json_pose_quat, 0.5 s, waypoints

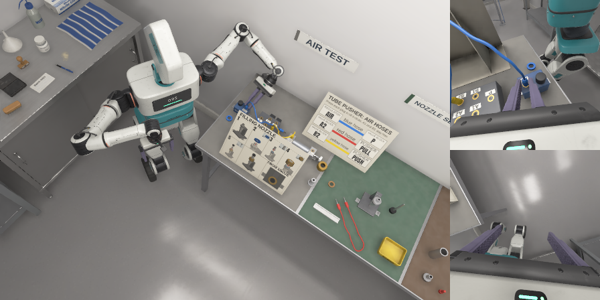R 336 -161 1061, 0 0 -100, 0 -100 0, 128. L 201 440 940, 17 -73 -66, -97 -23 0, 20. Base. Camera 1068 -292 2592, -36 26 -90, 44 89 8
{"right": {"position": [0.336, -0.161, 1.061], "rotation": [0.000, -1.000, 0.000, 0.000], "gripper": 0.128}, "left": {"position": [0.201, 0.440, 0.940], "rotation": [0.256, 0.713, -0.566, 0.326], "gripper": 0.020}, "base": [0.000, 0.000, 0.000]}

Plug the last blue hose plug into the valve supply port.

{"left": {"position": [0.198, 0.456, 1.011], "rotation": [0.256, 0.713, -0.566, 0.325], "gripper": 0.034}}
